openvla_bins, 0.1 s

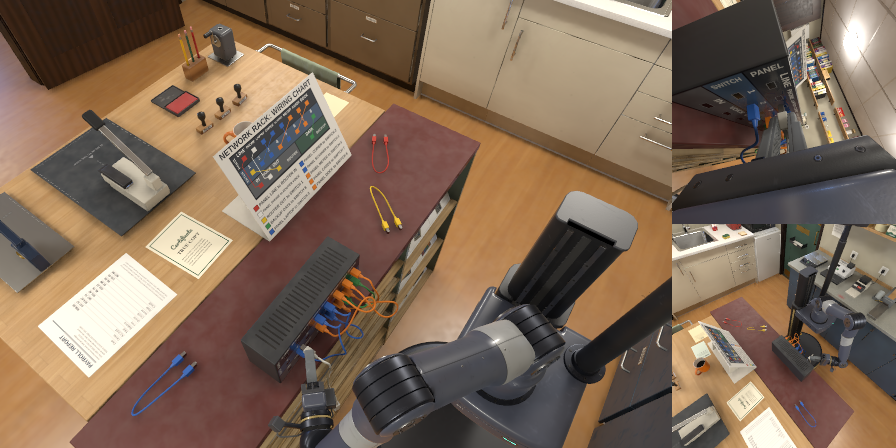R -59 299 1031, -13 -81 58, 1 -58 -81, 13. Base. Camera 2005, 0 -58 -82

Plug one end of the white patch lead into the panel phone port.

128 128 128 128 128 128 0 128 128 128
